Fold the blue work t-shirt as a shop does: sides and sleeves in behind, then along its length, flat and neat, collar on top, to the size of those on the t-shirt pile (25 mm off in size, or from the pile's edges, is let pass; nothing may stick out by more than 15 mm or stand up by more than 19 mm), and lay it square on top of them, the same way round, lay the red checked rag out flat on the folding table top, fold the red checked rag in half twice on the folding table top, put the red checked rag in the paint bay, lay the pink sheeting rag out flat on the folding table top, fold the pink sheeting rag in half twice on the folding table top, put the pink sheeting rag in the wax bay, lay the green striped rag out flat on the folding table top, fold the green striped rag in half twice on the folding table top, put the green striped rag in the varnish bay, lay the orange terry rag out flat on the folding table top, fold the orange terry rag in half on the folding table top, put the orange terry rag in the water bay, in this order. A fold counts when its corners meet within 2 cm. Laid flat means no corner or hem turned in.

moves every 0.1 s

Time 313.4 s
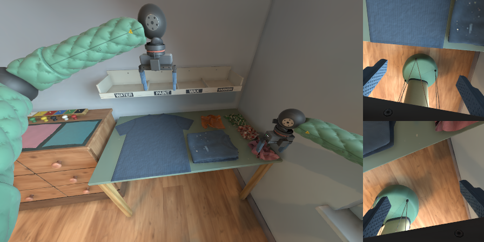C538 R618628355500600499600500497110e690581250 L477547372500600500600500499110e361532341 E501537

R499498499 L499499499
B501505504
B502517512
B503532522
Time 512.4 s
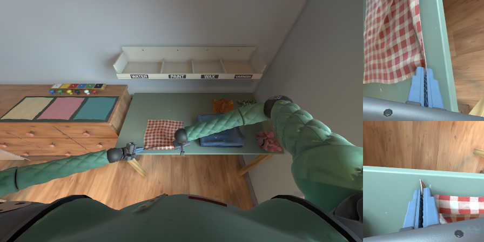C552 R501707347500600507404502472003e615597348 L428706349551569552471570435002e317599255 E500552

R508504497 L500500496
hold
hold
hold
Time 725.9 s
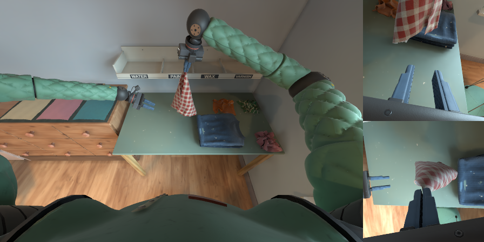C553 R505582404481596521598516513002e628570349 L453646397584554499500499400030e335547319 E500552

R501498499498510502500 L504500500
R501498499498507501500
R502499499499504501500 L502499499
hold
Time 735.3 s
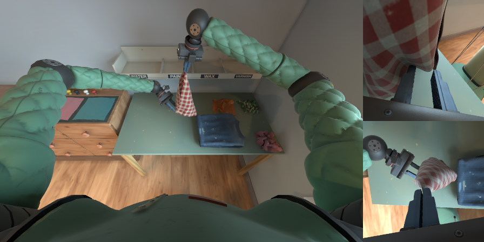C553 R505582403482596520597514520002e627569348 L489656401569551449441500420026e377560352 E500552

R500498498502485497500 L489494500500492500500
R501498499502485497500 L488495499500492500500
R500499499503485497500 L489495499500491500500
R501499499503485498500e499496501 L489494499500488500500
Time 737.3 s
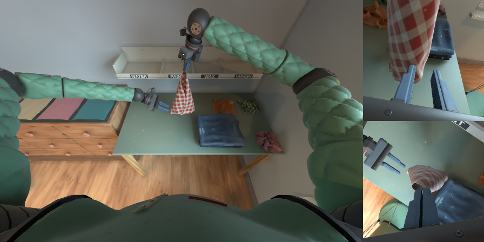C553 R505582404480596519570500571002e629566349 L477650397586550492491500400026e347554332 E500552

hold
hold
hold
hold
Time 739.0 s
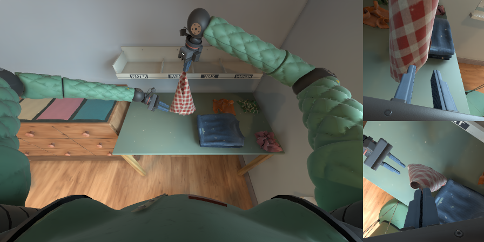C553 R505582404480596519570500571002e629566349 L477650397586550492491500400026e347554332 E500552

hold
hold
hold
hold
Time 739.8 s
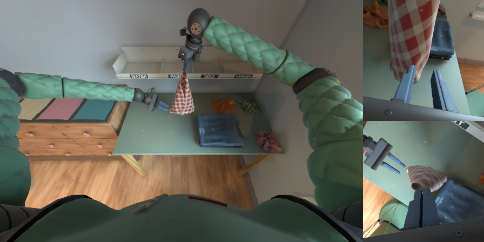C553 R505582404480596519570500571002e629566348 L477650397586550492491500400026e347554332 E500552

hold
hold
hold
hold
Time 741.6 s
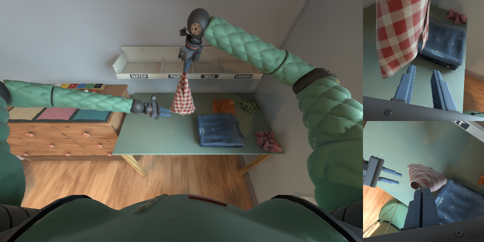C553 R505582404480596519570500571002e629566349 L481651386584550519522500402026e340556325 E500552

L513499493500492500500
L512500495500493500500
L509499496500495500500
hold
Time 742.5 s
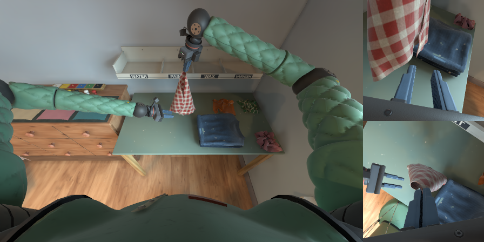C553 R505582404480596519570500571002e629566349 L485651385583550526531500405026e341558326 E500552

hold
hold
L501498499
hold
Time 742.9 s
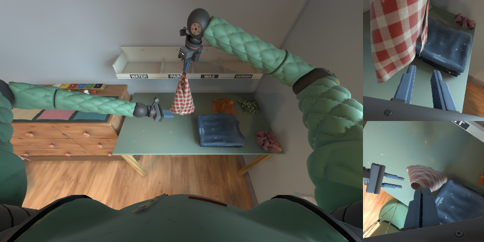C553 R505582404480596519570500571002e629566349 L485651385583550526530500405026e341558326 E500552

hold
hold
hold
hold
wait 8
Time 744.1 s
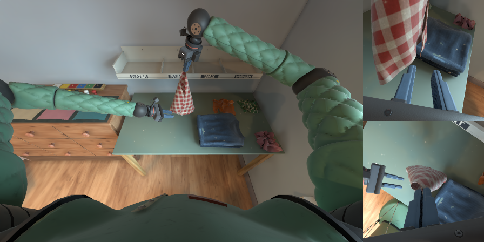C553 R505582404480596519570500571002e629566349 L485651385583550526530500405026e341558326 E500552

hold
hold
hold
hold
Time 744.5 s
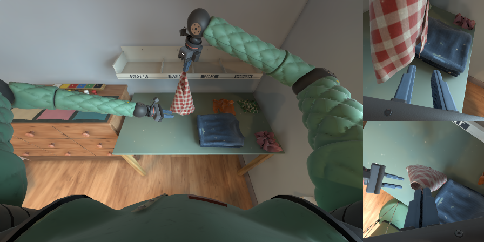C553 R505582404480596519570500571002e629566349 L485651385583550526530500405026e341558326 E500552

hold
hold
hold
hold
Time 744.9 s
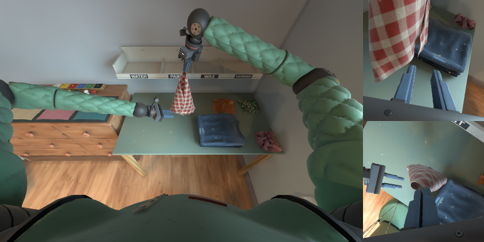C553 R505582404480596519570500571002e629566349 L485651385583550526530500405026e341558326 E500552

hold
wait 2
L505500502500500502500
L510501505500500503500
L514502509499501504500
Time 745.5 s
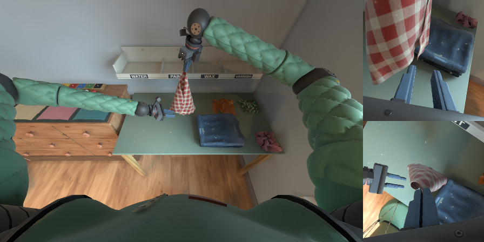C553 R505582404481596519570500571002e629566349 L487652386581552526530500405026e344555329 E500552

L517504510498501506500
L517504509499501506500
L516504505499501505500
L513504503499501504500
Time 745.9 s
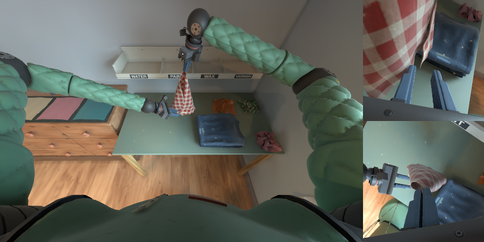C553 R504582404480596519570501571002e628566348 L494654390577559523528500404026e355547340 E500552

L512502502
L512503501
L511503500
L511502500
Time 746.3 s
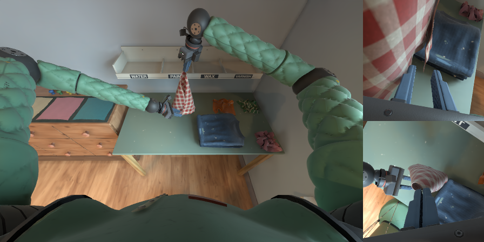C553 R504582404480596519570500571002e629566349 L499656391577560523528500404026e361546344 E500552

L511502500
L511502499
L511502499
L508501499
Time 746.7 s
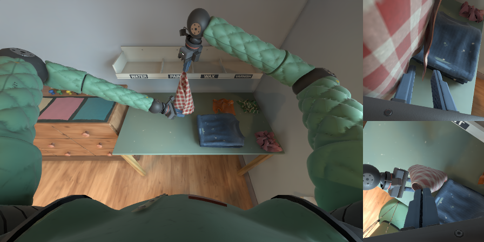C553 R504582403480596519570500571002e628566349 L503658391577560523528500404026e365548347 E500552

L505499499
hold
hold
hold
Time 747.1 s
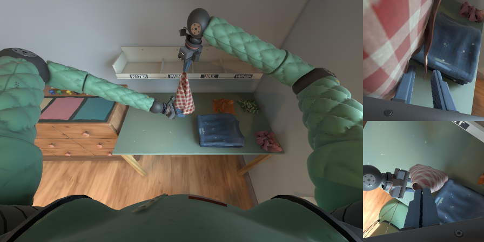C553 R504582403480596519570500571002e628566349 L504658391577560523528500404026e366548347 E500552

L501499499
hold
hold
hold
hold
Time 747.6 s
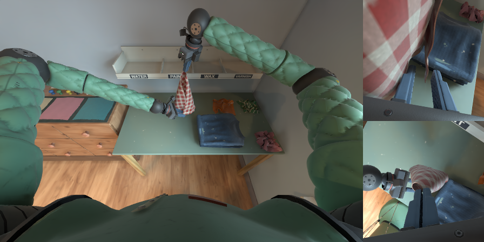C553 R504582403480596519570500571002e628566349 L504658391577560523528500404026e366548347 E500552

hold
hold
hold
hold
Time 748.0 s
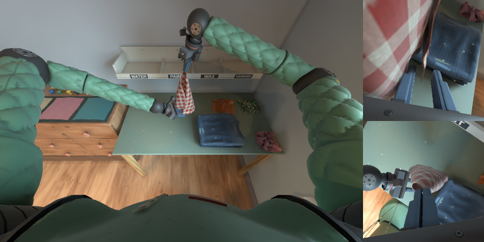C553 R504582403480596519570500571002e628566349 L504658391577560523528500404026e366548347 E500552

hold
hold
hold
hold
hold
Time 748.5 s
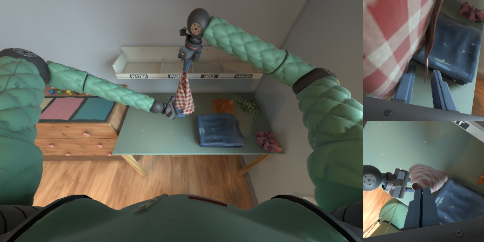C553 R504582403480596519570500571002e628566349 L504658391577560523528500404026e366548347 E500552

L500499499500500500492
hold
hold
hold
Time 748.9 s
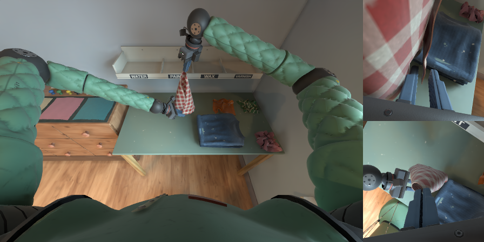C553 R504582403480596519570500571002e628566349 L504658391577560523528500404018e366548347 E500552

L501498498500500500492
hold
L500499499
L500499499
L500499499500500500491
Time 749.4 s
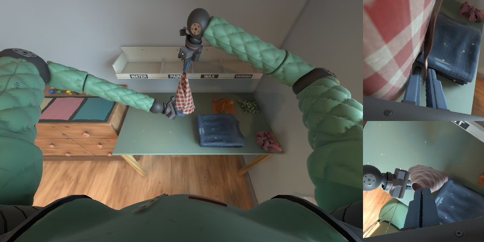C553 R504582403480596519570500571002e628566349 L504658391577560523528500404009e366548347 E500552

L501498499
hold
hold
hold
L500499498
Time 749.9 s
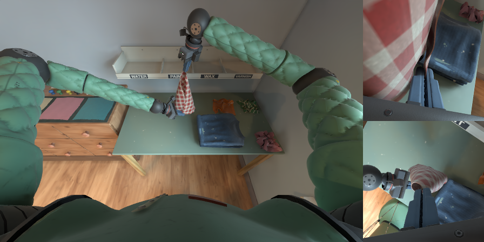C553 R504582403480596519570500571002e628566349 L504658391577560523528500404002e366548347 E500552

hold
hold
hold
hold
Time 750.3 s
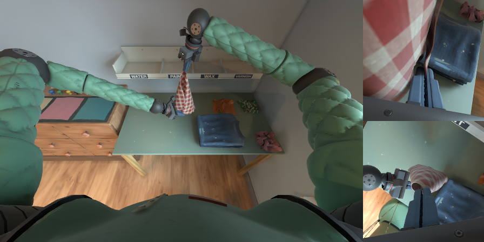C553 R504582403480596519570500571002e628566349 L504658391577560523528500404002e366548347 E500552

hold
hold
R501499499500501500500 L500498500502498501500
R501499499499503501500 L498498501505495503500
R500498499498505502500 L496497501507493505500
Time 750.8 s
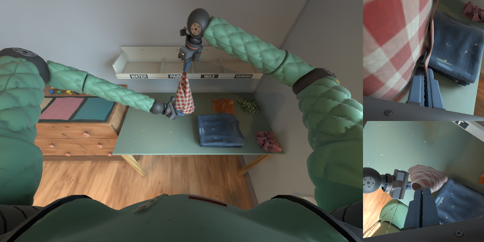C553 R505582404480596518572501570002e629566348 L504658391575560527532504405002e366548347 E500552

R500498499498507502500 L493496503508491506500
R500499500498508502500 L491496503508490506500
R500499500498508502500 L488494504508490506500
R500499501498509502500 L486494504507492508500
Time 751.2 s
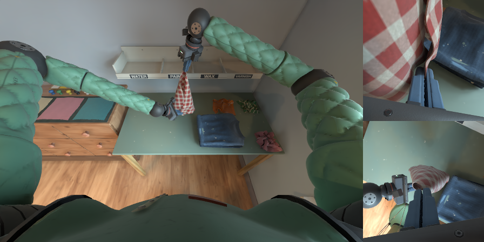C553 R504582404479596518579506561002e628567349 L500656393565562544543518412002e368543348 E500552

R500499501497511503500 L484494503505495510500e511480506
R500498501497512504500 L480494502503497512500e507479503
R500498501497512504500 L475493502502498512500e506477501
R499498502496512504500 L472492501502499512500e503476499
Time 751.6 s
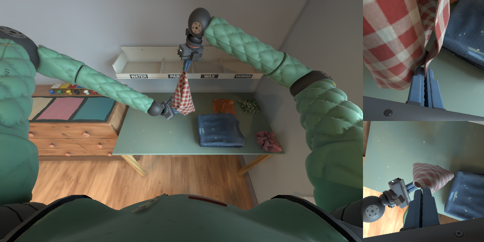C553 R504582405477596517588513546002e628569348 L491654395551569551544530415002e369533348 E500552

R499498502496512504500 L473490502501499512500e499480497
R499498503496513504500 L474489503500499512500e500481497
R499499503496513504500 L475490504499500510500e501480497
R499499503495513504500 L476490505498501509500e502478497
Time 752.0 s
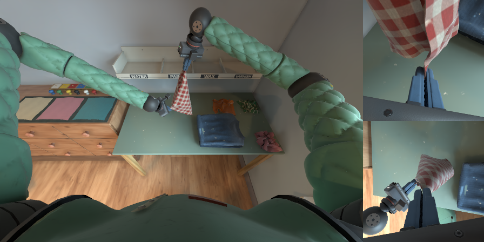C553 R504582408475596515594521527002e627570349 L479650396539576552539538416002e366523345 E500552

R498499504495513504500 L477489506498502508500e503477497
R498499505495513505500 L477488506497502508500e504475497
R499500504495512505500 L477488506497502507500e508476498
R499500504495513504500 L478487507497502507500e511474499
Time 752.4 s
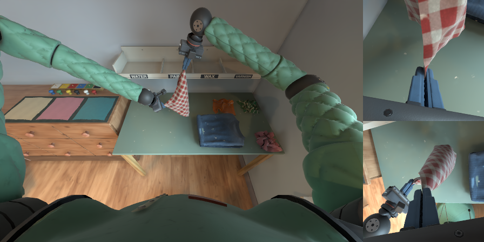C553 R504582410471595513596528506002e626573349 L469646400532582548532538413002e365513342 E500552

R498499504495513504500 L479486507497502508500e514472500
R498499504495513505500 L479486507497501508500e510477499
R499499505495513505500 L479486507496501507500e504486497
R498500505495513504500 L478486509496502506500e500490496
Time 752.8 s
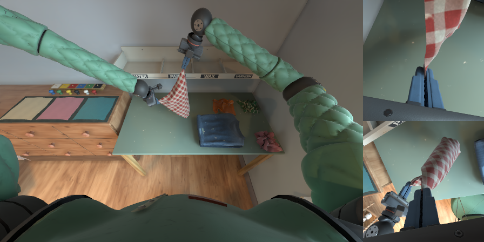C553 R503583413467594511593534484002e624575349 L459640403523587543526537411002e365503338 E500552

R497501505494513504500 L478486509496502506500e500491497
R497501505494512504500 L479484509496502506500e501491497
R498501505494512503500 L480483510496502505500e498495496
R498502505494513503500 L481482510496503505500e494501496
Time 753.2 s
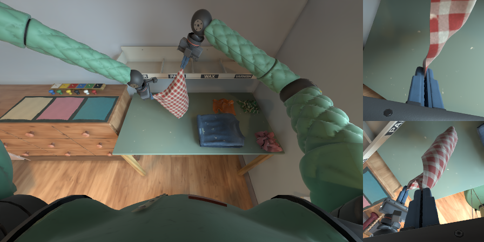C553 R501584416464593509586537464002e623577349 L449633408518591537520533408002e361499334 E500552

R498503505494513504500 L481483509496503506500e492507497
R498505504494513504500 L482485508495502506500e492513499
R498505504494513504500 L483486509495502505500e490517499
R498505504495512504500 L484487508496502505500e490519500
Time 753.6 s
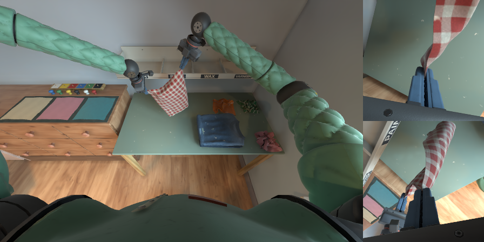C553 R500586418461592508575537444002e621580349 L441627413511595529514528405002e355501330 E500552

R499507504494513504500 L484488508496502505500e491521501
R499510503493513504500 L485488507496503504500e491523501
R499513503493513504500 L485489507496503504500e492524502
R499515503494512503500 L486488506496503504500e495520503
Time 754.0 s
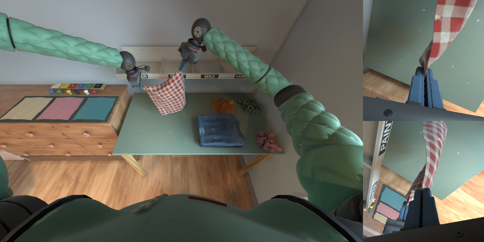C553 R499592420457590507560534428002e621585348 L434623417506597523508522403002e348509327 E500552

R499517503494512503500 L487489506496503504500e497519504
R500519502493513504500 L488490506497503504500e498521505
R500520501493513504500 L489493505497503504500e500522507
R499521501493513503500 L492494504496502504500e503518509
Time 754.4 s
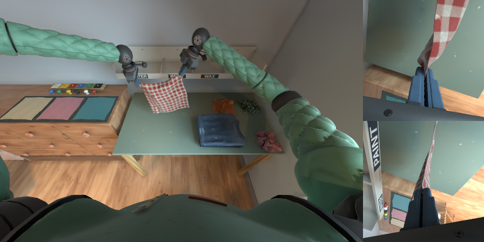C553 R499601422453588506543528414002e620591346 L428619420502598517503517402002e345516325 E500552

R498520502494512503500 L494496503496501504500e508513512
R498522502494512503500 L495498502497501505500e511507513
R499522501494513503500 L496499502498500505500
R500521501494513503500 L497499502498499505500
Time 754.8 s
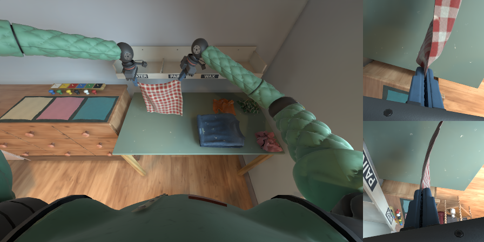C553 R498610423451587507525521405002e620598343 L425619421495599512501512401002e346517327 E500552

R501523501494512503500 L498500501497500505500
R500519501495510502500 L499501501498500504500
R500513500497508501500e494507499 L499501501499499503500
R500506499499504501500e495502501
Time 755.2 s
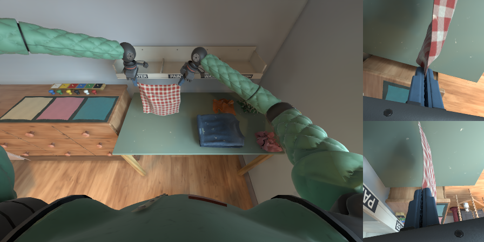C553 R497619424449586508509514401002e619603341 L424620422489599509501509400002e349517330 E500552

L501498498500500501500
R501498498500500500500
hold
hold
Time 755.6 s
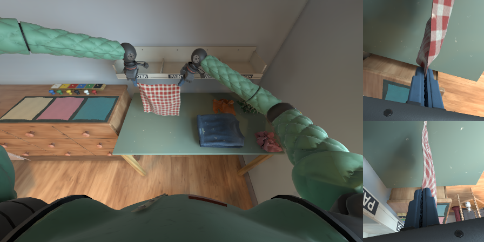C553 R497620424449586508508514401002e620603341 L424620422489599509501509400002e350517331 E500552

hold
L502498500
hold
hold
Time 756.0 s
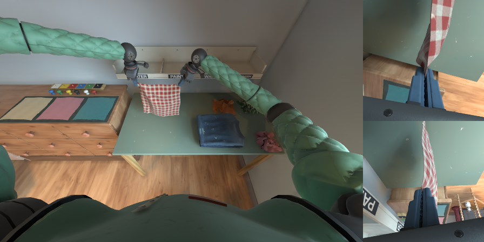C553 R497620424449586508508514401002e619603341 L424620423489599509501509400002e350517331 E500552

hold
hold
hold
hold
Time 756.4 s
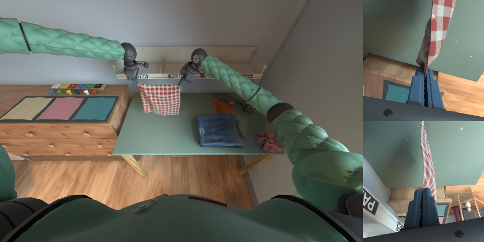C553 R497620424449586508508514401002e620603341 L424620423489599509501509400002e350517331 E500552

hold
hold
hold
hold
